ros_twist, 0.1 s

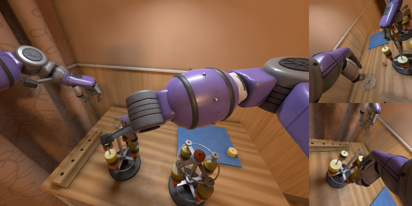R 374 80 195, 0 -1 -100, 88 47 -1, 31, tips 15 25 124, 24 70 125, 7 71 125, -10 43 56. L 524 261 261, 13 -10 -99, -36 92 -14, 10, tips 15 -29 124, 15 -65 125, 7 -43 74, -10 -40 66. Base. Camera 116 0 532, 82 0 -57, 0 -100 0

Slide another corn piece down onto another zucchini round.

right_twist: {linear: {x: 0.000, y: 0.001, z: -0.027}, angular: {x: 0.00, y: 0.00, z: 0.00}}
right_gripper: {position: 0.016}
right_thumb: {thumb_x: 0.000, thumb_y: 0.000, thumb_z: 0.000}
right_index: {index_x: 0.000, index_y: 0.000, index_z: 0.000}
right_middle: {middle_x: 0.000, middle_y: 0.000, middle_z: 0.000}
right_ring: {ring_x: 0.000, ring_y: 0.000, ring_z: 0.000}
left_twist: {linear: {x: 0.000, y: 0.000, z: 0.000}, angular: {x: 0.00, y: 0.00, z: 0.00}}
left_gripper: {position: 0.010}
left_thumb: {thumb_x: 0.000, thumb_y: 0.000, thumb_z: 0.000}
left_index: {index_x: 0.000, index_y: 0.000, index_z: 0.000}
left_middle: {middle_x: 0.000, middle_y: 0.000, middle_z: 0.000}
left_ring: {ring_x: 0.000, ring_y: 0.000, ring_z: 0.000}
cmd_vel: {linear: {x: 0.000, y: 0.000}, angular: {z: 0.00}}
